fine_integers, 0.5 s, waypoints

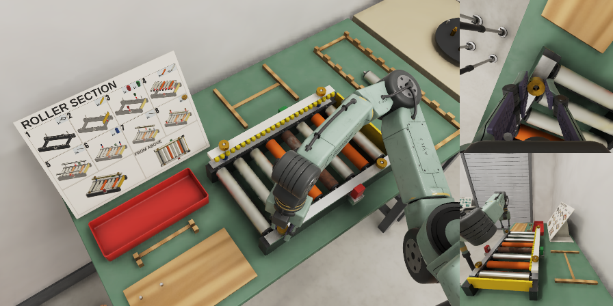R 475 198 945, 0 1 -100, 88 47 0, 26. Base. Camera 236 486 1815, 46 -29 -84, -55 -84 -2
47453,19814,94521,-16200,-26844,-56,2559,0,0,0

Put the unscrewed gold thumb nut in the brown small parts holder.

47608,19651,94733,-1208,-31424,-87,1600,-1,-9,-1
